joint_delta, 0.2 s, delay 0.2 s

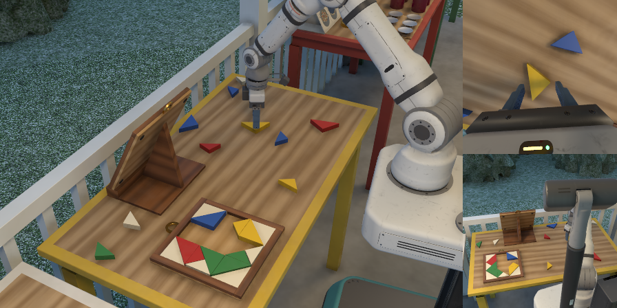R joints 23 43 99 0 37 138, 573 -213 45, 0 0 -100, -34 94 0, 64. Torso joints 505. Base. Camera 142 1140 960, 29 -75 -60, -94 -35 -1

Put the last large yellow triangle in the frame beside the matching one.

R500504502499493500500 B500500500
